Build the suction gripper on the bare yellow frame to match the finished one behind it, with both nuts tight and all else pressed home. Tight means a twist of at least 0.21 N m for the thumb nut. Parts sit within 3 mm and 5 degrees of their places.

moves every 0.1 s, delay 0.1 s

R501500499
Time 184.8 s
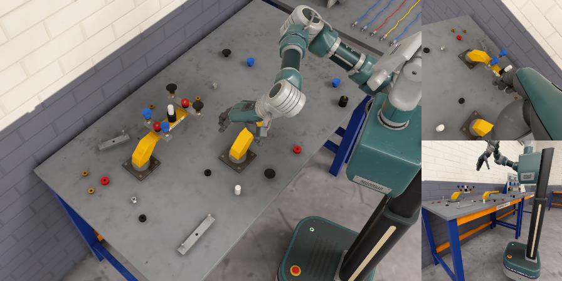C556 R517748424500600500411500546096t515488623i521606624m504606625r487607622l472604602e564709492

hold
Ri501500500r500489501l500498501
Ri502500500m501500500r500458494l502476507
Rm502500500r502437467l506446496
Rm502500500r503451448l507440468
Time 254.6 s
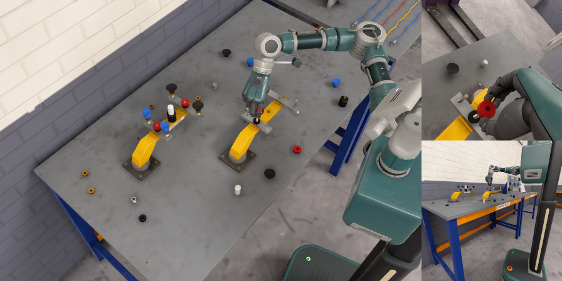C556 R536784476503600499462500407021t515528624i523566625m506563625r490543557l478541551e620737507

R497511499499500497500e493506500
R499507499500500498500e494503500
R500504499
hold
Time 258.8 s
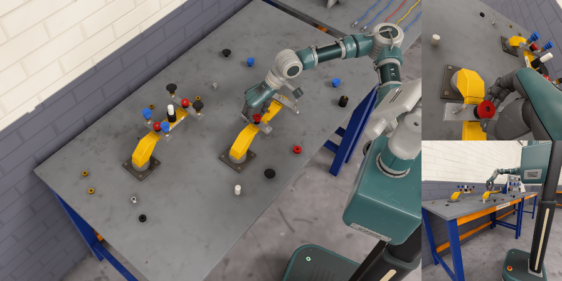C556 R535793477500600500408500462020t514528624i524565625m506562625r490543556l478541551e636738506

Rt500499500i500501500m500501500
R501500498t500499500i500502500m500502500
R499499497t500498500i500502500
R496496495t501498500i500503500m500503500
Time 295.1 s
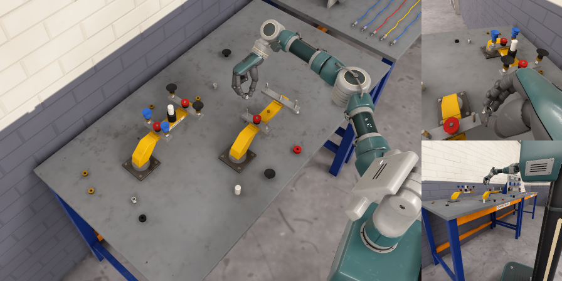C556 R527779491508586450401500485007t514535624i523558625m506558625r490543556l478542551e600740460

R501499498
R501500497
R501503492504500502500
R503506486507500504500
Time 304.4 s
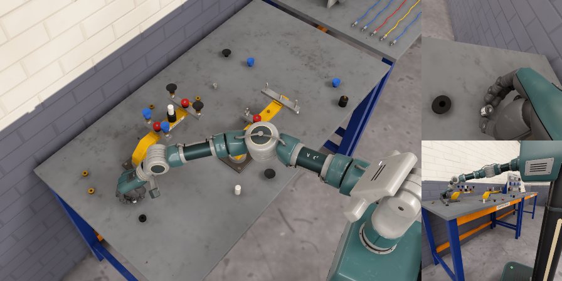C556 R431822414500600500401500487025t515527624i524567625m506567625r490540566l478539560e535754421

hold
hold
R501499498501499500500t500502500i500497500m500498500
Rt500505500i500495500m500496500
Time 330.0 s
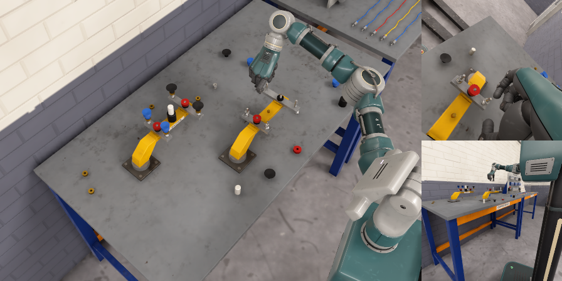C556 R542772492500600500445500417021t516521607i517572608m506544574r490540566l478539559e610740460

B501499500
B505497500
B512492500
B521487500
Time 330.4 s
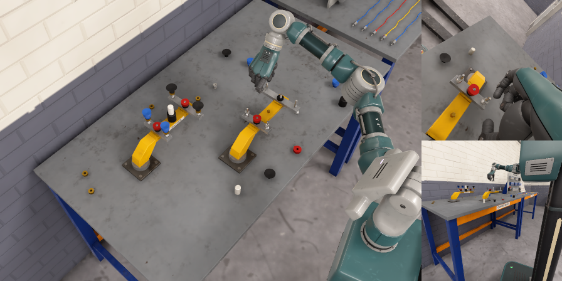C556 R541772494500600500445500417021t516521607i517572608m506544574r490540566l478539559e608740462

B530481500
B537476500
B543472500
B548469500
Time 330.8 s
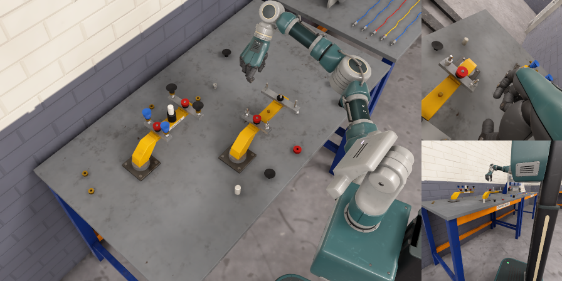C556 R534772507500600500445500417021t516521607i517572608m506544574r490540566l478539559e602740473

B551467499
B553466499
B554466500
B553466500
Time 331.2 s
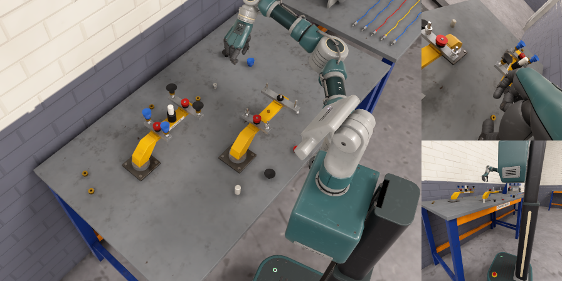C556 R519772533500600500445500417021t516521607i517572608m506544574r490540566l478539559e586740500

B550468500
B545471499
B540474499
B534478500
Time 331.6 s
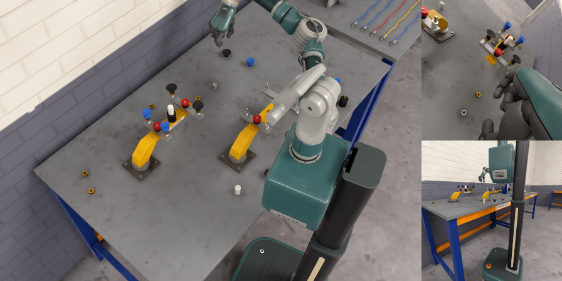C556 R507772553500600500444500417021t516521607i517572608m506544574r490540566l478539559e575740521

B526483500
B518489500
B509495500
hold
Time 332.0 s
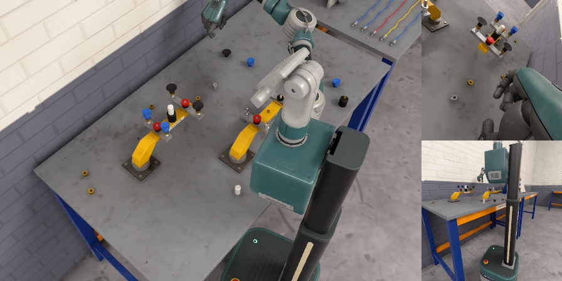C556 R502772562500600500444500417021t516521607i517572608m506544574r490540566l478539559e571740529

hold
hold
hold
hold
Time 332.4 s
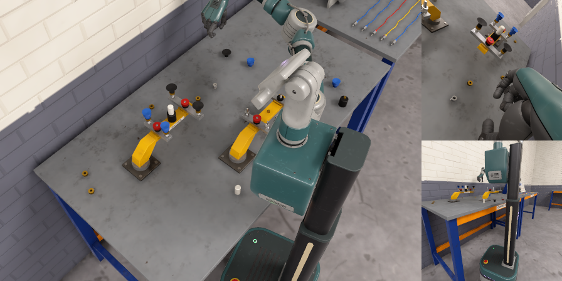C556 R503772561500600500444500417021t516521607i517572608m506544574r490540566l478539559e570740529

hold
hold
R500500497t500501500i500499500
R495503494
R488508490t500504499i500496499m500500499r500500499l500500499
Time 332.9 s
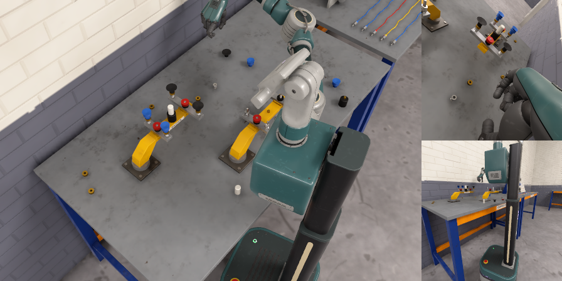C556 R502773561500600500444500417021t516522607i517572608m506544574r490540566l478539559e569741529

R479515483t500501500i500499500m501500500r499500500l501500500
R471521478500501500500t500503499i500497499m500500499r500500499
R465525473t501500500i500500501m500500501r500500501l500500501
R462527471500501500500t500501500i500498500m499500500r501500500
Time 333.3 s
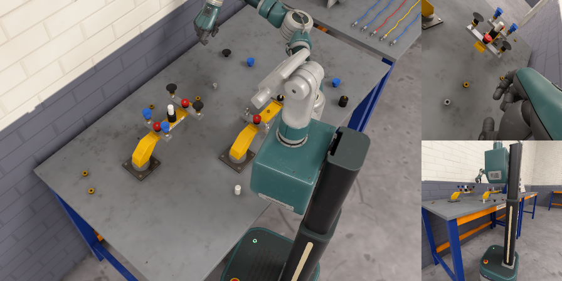C556 R492780554500600500444500417016t516525606i517569607m506544574r490540565l479539559e566744529

R460528470500502501500t500499500i500501500m500500501r500500501
R460529470i500501500e478509499
R461529470500502501500e476509498
R461528471e474511496
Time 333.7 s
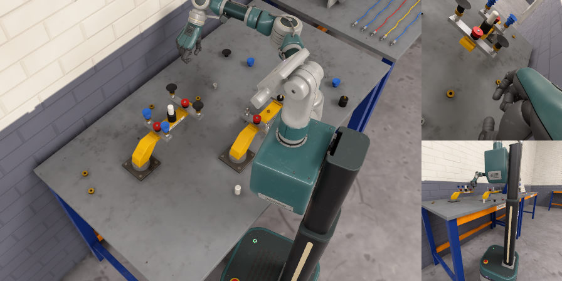C556 R477791544500600500442500418017t517524606i517569607m506544574r490540566l478539560e559747529

R461528470501501500500e470510495
R460528470501502500500
R460528471
R461528471500502501500
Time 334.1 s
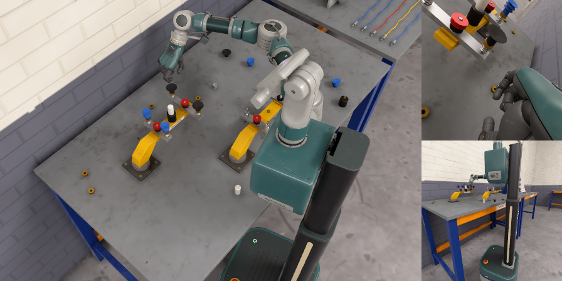C556 R459803532501600500441501420017t517524606i517570608m506544575r490540566l478539560e547751527

R464526473
R469523476
R476517481
R484511486
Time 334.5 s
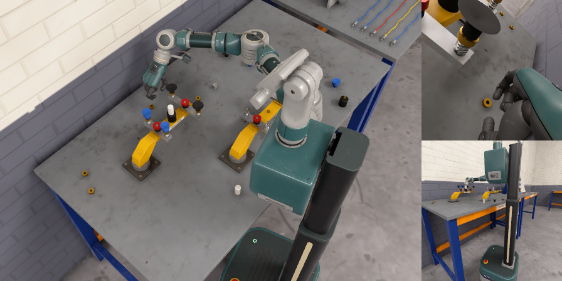C556 R444815521501600500439500421017t517524606i517570608m506544575r490540566l478539560e533757522

R492504493
hold
R501499499
hold
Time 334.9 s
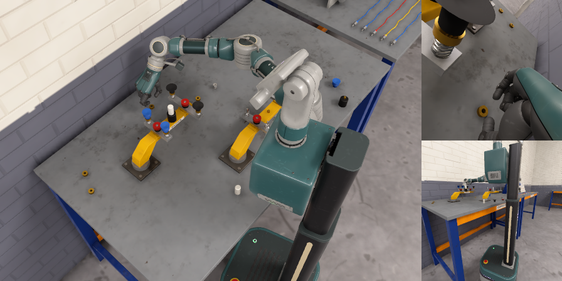C556 R439818518500600500439500421017t517524606i517570608m506544575r490540566l478539560e529759520

R500500498
R496501498
R493503497
R494509497e489501494
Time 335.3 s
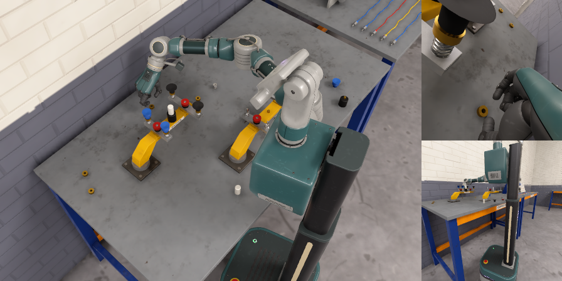C556 R438818518500600500439500421017t517524606i517570608m506544575r490540566l478539560e528759519

R498517498
R501518499
R502517499
R501512499
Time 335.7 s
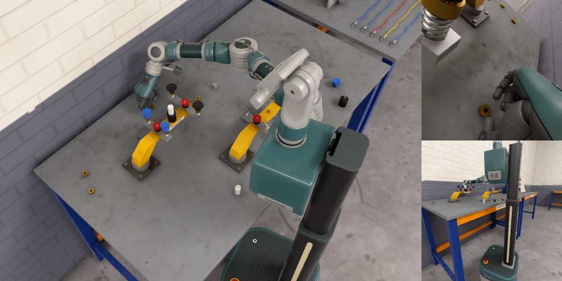C556 R437825518500600500439500421017t517524606i517570608m506544575r490540566l478539560e525762517

R500509498
hold
hold
hold
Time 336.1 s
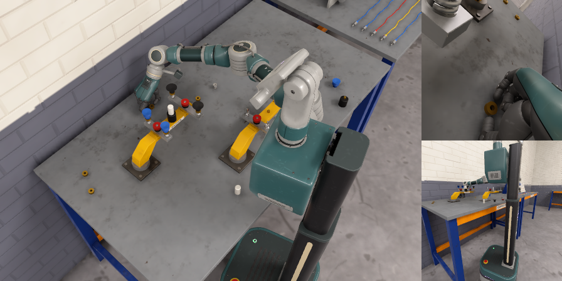C556 R437828518500600500439500421017t517524606i517569607m506544575r490540566l478539560e525763517

Rt501504501i501496501
hold
R501501499t500504500i500496500
Rt500503500i500495500
hold
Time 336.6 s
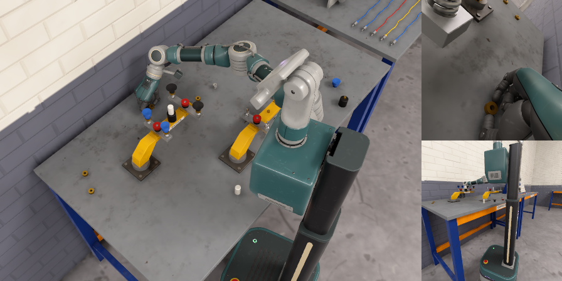C556 R437828518500600500439500421011t517528606i518565607m506544575r490540566l478539560e525763517

Rt500502500i500496501
Ri500500501
Rt500500499i500499499m500500499r500500499l501500499
Rt501503498i501497498m500500497r500500497l501501498
Rt501504498i501495498l501500497
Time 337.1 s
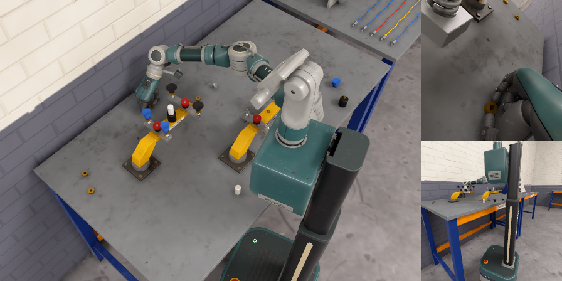C556 R437829518500600500439500421008t517530606i518562607m506544574r490540566l479539559e525763516

R501499499m500500497r500500497l501500497
R501492499t500504499i501494499m500500497r500500497
R502483499500499500500m500500497r500500497l500500498
R506471498500497500500t499503499i500495499m500500497r500500497l500500498
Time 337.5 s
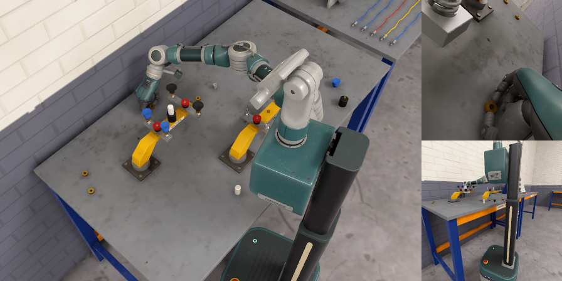C556 R437828518500600500439500421006t518531606i518561607m506544570r490540562l479539556e525763517

R511462499500494500500t499501499i500497499m500500497r500500497l500500498
R514453500500490500500m500500497r500501498l500501498e507478507
R517449500500487500500t500501499l500501499
R519447500500484500500i501496498m500501499r499502499
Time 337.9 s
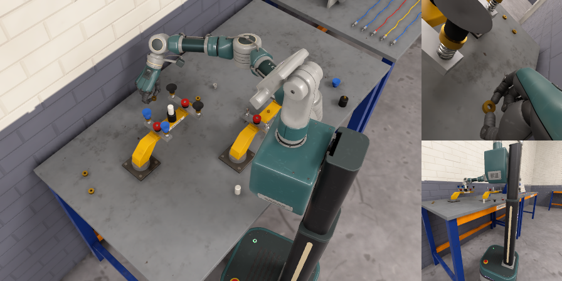C556 R441810518500600500448500414006t517531606i518561608m506544566r490540559l479540553e529753521

R521447500500483500500t501502499m500501499l500501499
R525450497500482499500t500503498i501495497m500501499r500501499
R530454494500481499500t500504498m500500498r500501498l500501499e508479505
R538463488500479499500i501494497l500501499
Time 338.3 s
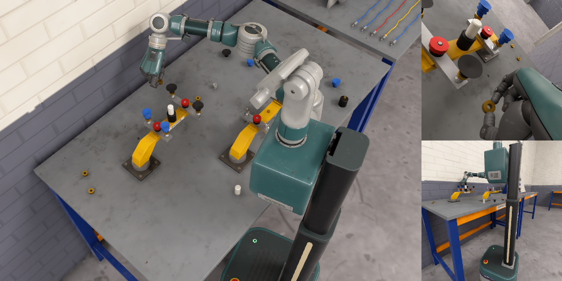C556 R451789518499600500471500404003t518533605i519558606m506545565r490542558l478541552e533745523

R544472483500479499500t500504499i500496500m500500499
R548485479500478499500t500500502i500501503m500499511r500498509l501497508
R550494476500478500500t500502502i500498503l501497508e531501509
R551501474499478499500t500503502i500497502e532502508
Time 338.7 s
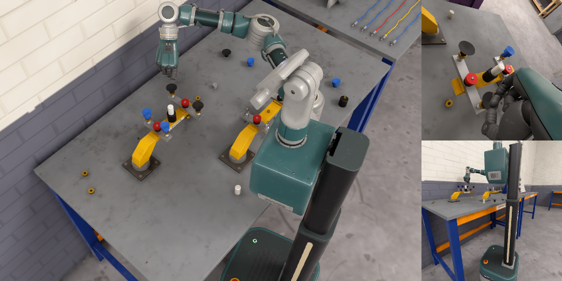C556 R466779512499600501498501400000t518536605i519554606m506544566r490541559l478541553e542743526

R547503476499480499500t500504500i500496500e528501506
R528503485t500505500r500500501e516502503
R509501494499496499500t500504500
Rt500500499i500498499
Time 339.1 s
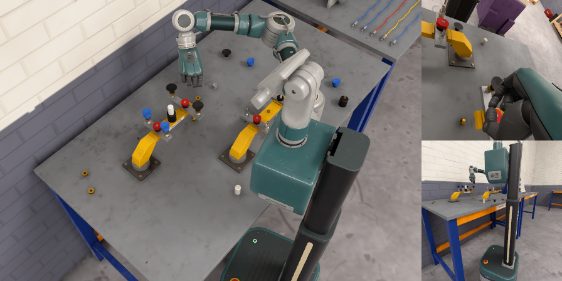C556 R484780503499600500524501403000t518540607i519552608m506543574r490540566l479539559e553743529

Rt500501498i501496498m500500498r500500498l500500498
Rt500502498m500500497r500500497
Rr500500498
Rt500499503i499501502r500500499l501500499
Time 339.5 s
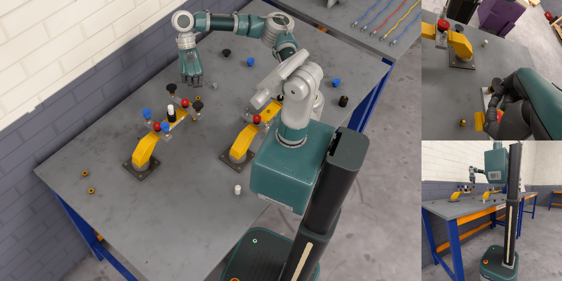C556 R484780504500600500524500403000t518540606i519551608m507543572r490540564l479539558e553743529

Rt500488512i496518515
Rt499467518i496540518m500500502r500500501
Rt496459514i495548510r500500502l500500501
Rt500467505i500533500m500500503l500500502
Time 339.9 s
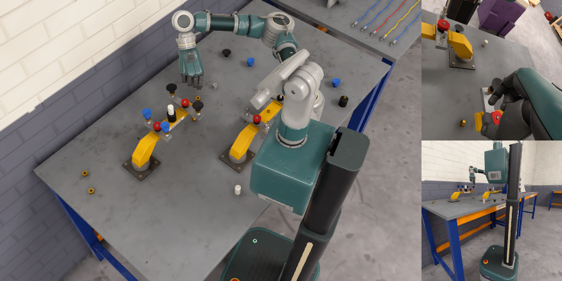C556 R484780504500600499524500403017t517525619i515571624m507543572r490540564l479539557e553743529

Rt500482499r500500502
Rt500490498i501505499
Rl500500501
hold
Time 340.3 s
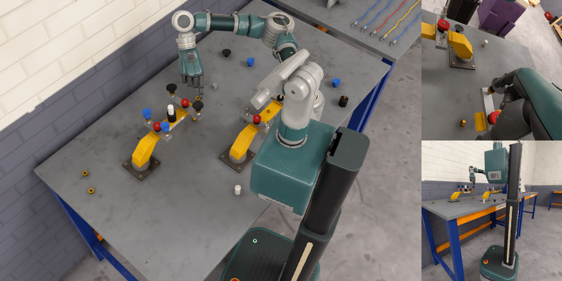C556 R484780504500600499524500403070t515490624i515606624m507543575r490540566l479539559e553743529

R501499499t500503501i500498501
R506502501500499503500t500509501i500494501
R513507504499498507500t500514501i500489501
R519512507497496511500t500512500i500487500
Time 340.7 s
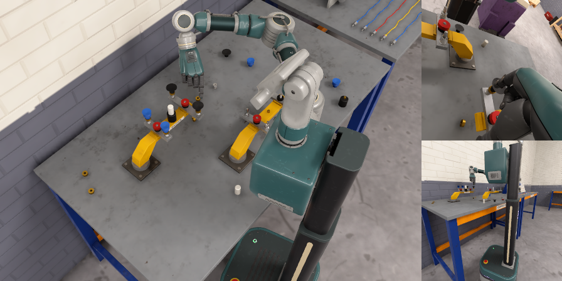C556 R485780504498600499525500403065t515493624i515602625m507543575r490540566l479539560e554744529

R520514507496495515500t500510500i500488500
R517516506495494517500t500511500i500488500
R514518505495494516500t500513500i500487500
R510519503494494516500t500511500i500488500
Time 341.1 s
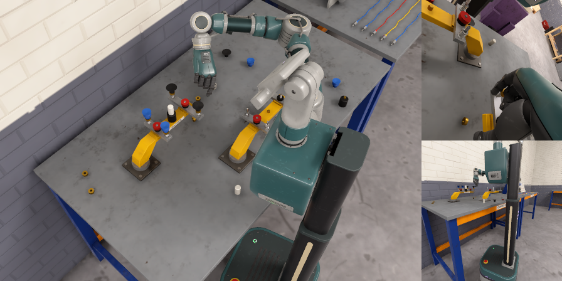C556 R492786507478597494531501405041t515508625i515585625m507543575r490540566l479539560e570747529

R508519502494494516500t500509500i500490500
R505519501494494516500t500508500i500495500
R502520499493494516500t500499500
R500521498493494516500t500504499i501492499m500500498r500500498l500500499
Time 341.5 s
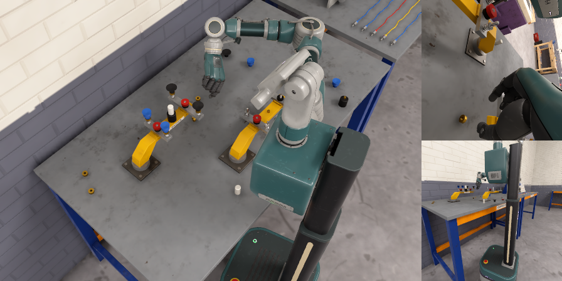C556 R494795508455587481541501409021t515522625i515571625m507543575r490540566l479539560e582749528

R498521498493495516500t500500499i500499500m499500500r500500499l500501500
R497522497492495516500t500506499i500497499m500500499
R496524496492494515500t499501500i499502500m500500501r500500501
R493528495493494513500
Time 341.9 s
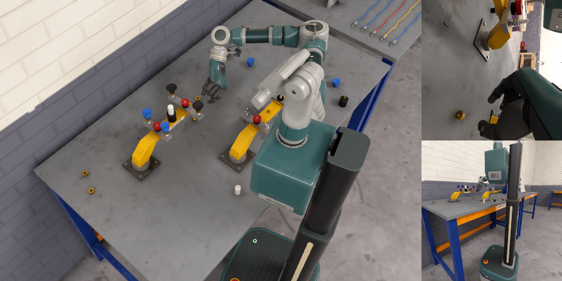C556 R492804507438572468547501412016t515524624i516568625m506543574r490540565l479540560e584752527

R491530493495496510500t500499501l500499500e488512501
R491526493497498506500e488509501
R493518494
R496509496
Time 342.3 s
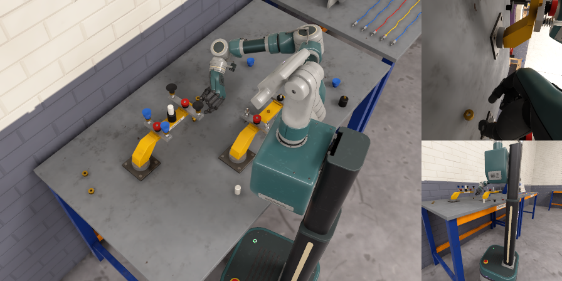C556 R488815505432561460552502414018t515523625i515569625m506543574r490540566l478539560e580756527

hold
hold
R497503496
R493507494
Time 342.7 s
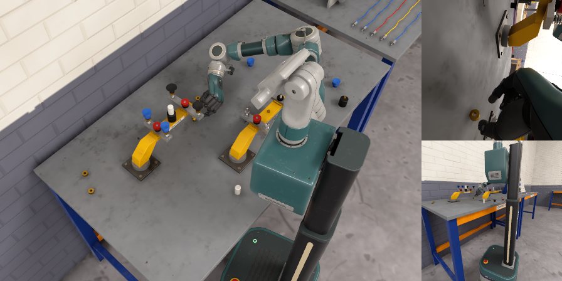C556 R488817504432561460552502414018t515524625i515569625m506543574r490540566l478539560e579757527

R490510492e491513499
R489511492e491517498
R490510492
R491508493
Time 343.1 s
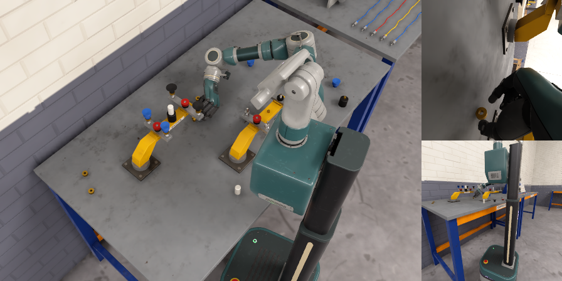C556 R483821501432562460552502414018t515524625i515569625m506543574r490540566l478539560e576761527

R494506495
R496504496e496509498
hold
hold
